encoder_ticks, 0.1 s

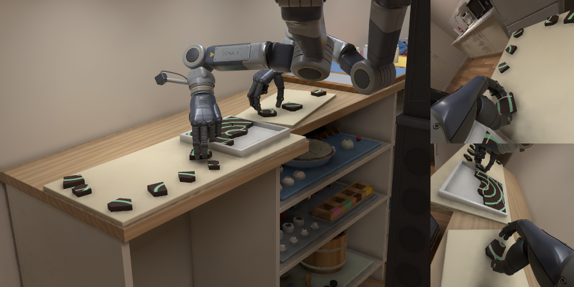R joints 29 23 -15 80 43 -92 -74, 484 -217 45, 1 2 -100, 42 91 2, 55, tips 15 12 124, 24 82 126, 7 82 126, -10 40 66, -21 39 60. L joints -58 50 83 71 -82 -105 122, 399 175 33, -1 1 -100, 73 -68 -2, 39, tips 15 -18 124, 24 -72 126, 6 -72 126, -10 -41 58, -21 -40 53. Torso joints 696. Base. Camera -543 1140 532, 64 -69 -34, -74 -67 -4
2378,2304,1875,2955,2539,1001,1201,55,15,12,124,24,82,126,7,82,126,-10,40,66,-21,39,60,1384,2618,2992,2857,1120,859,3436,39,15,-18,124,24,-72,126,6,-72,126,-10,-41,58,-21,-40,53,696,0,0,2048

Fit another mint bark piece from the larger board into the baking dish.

2378,2304,1875,2955,2539,1001,1201,55,15,11,124,24,82,126,7,82,126,-10,40,66,-21,39,60,1371,2642,3001,2883,1087,855,3408,24,16,-27,123,23,-68,125,6,-68,124,-10,-41,57,-21,-40,52,696,0,0,2048
